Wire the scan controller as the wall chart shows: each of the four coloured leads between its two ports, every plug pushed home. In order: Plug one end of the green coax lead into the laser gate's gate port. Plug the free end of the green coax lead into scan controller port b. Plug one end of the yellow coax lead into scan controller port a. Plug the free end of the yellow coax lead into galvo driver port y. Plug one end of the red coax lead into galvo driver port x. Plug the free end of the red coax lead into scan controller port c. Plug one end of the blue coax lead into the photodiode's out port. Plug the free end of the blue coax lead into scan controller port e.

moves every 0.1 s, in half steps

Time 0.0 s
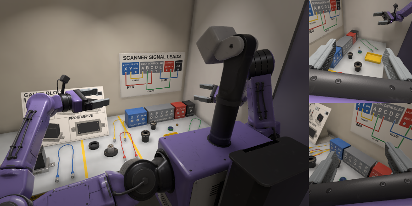C524 R564587488416508553546458579094e586528401 L448574423574507567565513426094e424603312

hold
R500498500 L500496500
R500490500e500490500 L500490500e500490500
R500478500e500478500 L500478500e500478500
R500464500e501464502 L500466500e500464500
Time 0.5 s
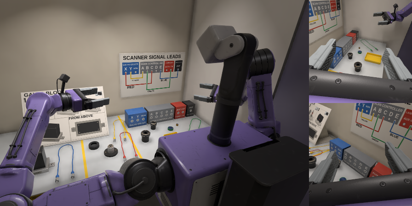C524 R564586488416508553546458579094e586527401 L448572423574507567565513426094e424602312

R502454499e500452500 L502454499e500454500
R502442499e501446497 L502442499e500446500
R500432500e500442491 L500432500e499438503
R500434500e500442493 L500434500e499438503
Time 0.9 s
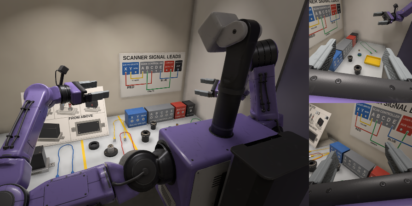C524 R564577488416508553546458579094e586519400 L448564423574507567565513426094e424594312

R500438500e500444496 L500438500e498442501
R500442500e500444500 L500444500e500444500
R500442500e500444500 L500444500e500444500
R500442500e500442500 L500442500e500442500
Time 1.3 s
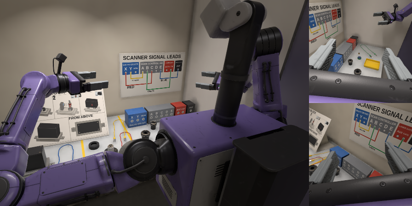C524 R564569488416508553546458579094e586510400 L448555423574507567565513426094e424584312

R500442500e500442500 L500440500e500442500
R500444500e501442502 L500442500e500442500
R500442500e501442502 L500442500e500442500
R500442500e500442500 L500442500e500442500
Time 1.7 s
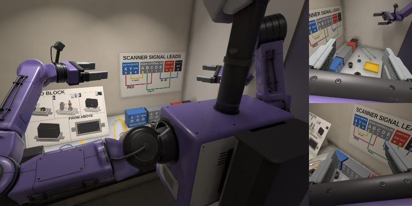C524 R564558488416508553546458579094e586501400 L448545423574507567565513426094e424575312

R500444500e501442502 L502444499e500444500
R502444499e501442502 L502444499e500444500
R502444499e501442502 L502444499e500444500
R502440499e500442500 L500440500e500440500
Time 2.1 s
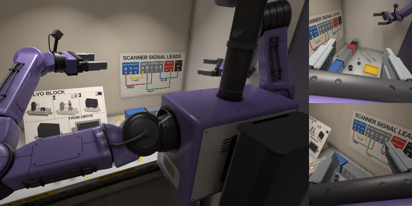C524 R564549488416508553546458579094e586492400 L448536423574507566565513426094e424566312

R500442500e500442500 L500442500e500440500
R500442500e500442500 L500442500e500440500
R500442500e500442500 L500442500e500442500
R501442502e500442500 L501442502e500442500
